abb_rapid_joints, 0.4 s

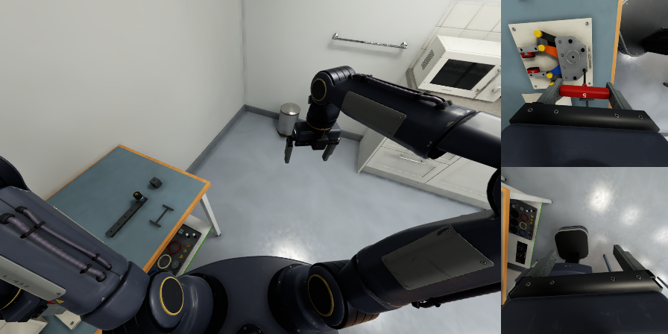R joints -4 7 13 97 -21 83 20, 394 -207 371, 0 0 -100, 0 -100 0, 110. L joints 19 23 -75 113 33 44 -147, 115 556 145, 0 0 -100, -62 -78 0, 83. Torso joints 586. Base. Camera 46 -5 774, 62 -5 -78, -8 -100 0
T_ROB_R: MoveAbsJ [-3.6,7.3,12.7,96.5,-21.0,82.8,20.2], vmax, fine, tool0;
T_ROB_R: g_MoveTo 110.0;
T_ROB_L: MoveAbsJ [19.4,23.4,-74.6,112.7,32.5,43.6,-147.4], vmax, fine, tool0;
T_ROB_L: g_MoveTo 83.3;
Set_torso [586.2];
Set_base [0.0,0.0,0.0];

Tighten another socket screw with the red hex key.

T_ROB_L: MoveAbsJ [15.5,34.2,-86.1,112.0,46.4,51.7,-103.3], vmax, fine, tool0;
T_ROB_L: g_MoveTo 73.4;
